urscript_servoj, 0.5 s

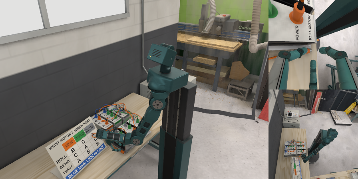R joints 48 17 80 -44 -107 -146, 202 -272 80, -54 38 -75, 33 92 23, 39, tips 0 -28 153, 24 14 153, -24 14 152. Torso joints 773. Base. Camera 852 757 1252, -54 -69 -48, -78 62 -2
servoj([0.8315, 0.3011, 1.3969, -0.7626, -1.8646, -2.5473])
rq_move(187)
set_thumb([0.000, -0.028, 0.153])
set_index([0.024, 0.014, 0.153])
set_middle([-0.024, 0.014, 0.152])
set_torso([0.773])
set_base([0.000, 0.000, 0.0000])

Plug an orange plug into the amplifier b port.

servoj([0.8392, 0.3036, 1.3645, -0.7589, -1.8403, -2.5349])
rq_move(188)
set_base([0.000, 0.000, 0.0004])
